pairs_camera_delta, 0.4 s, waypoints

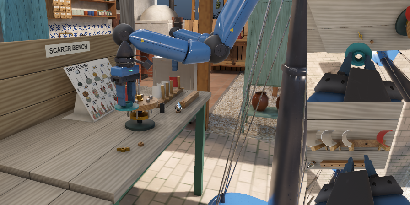R 137 -217 1789, 2 96 27, 22 -26 94, 34. L -95 -7 976, 2 96 28, 60 -23 77, 40. Base. Camera 464, -2 -96 -27

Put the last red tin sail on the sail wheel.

R: position x=+45 y=-1 z=+107 rotation rx=+0.7 ry=+10.2 rz=+2.9 | L: position x=+0 y=+0 z=+0 grip=-10 | base forward=+0 left=+0 turn_left=+0.0
